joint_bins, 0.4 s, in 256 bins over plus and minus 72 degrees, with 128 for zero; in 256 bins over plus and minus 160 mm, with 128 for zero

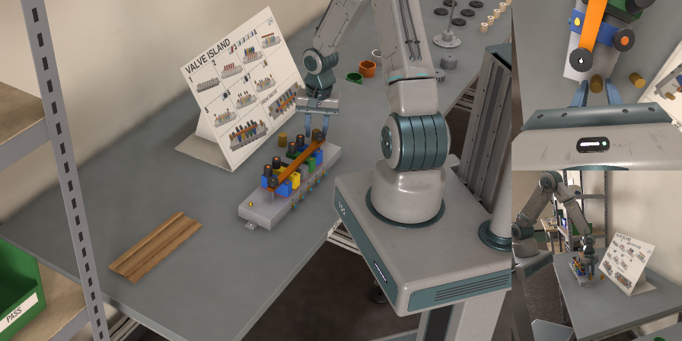R joints 100 41 16 118 -28 24 -126, 89 -438 63, 0 0 -100, 90 -44 0, 32. Torso joints 602. Base. Camera 692 1003 1148, -23 -75 -62, -96 29 0

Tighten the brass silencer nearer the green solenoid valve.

142 132 146 128 103 135 75 0 128 128 128 128
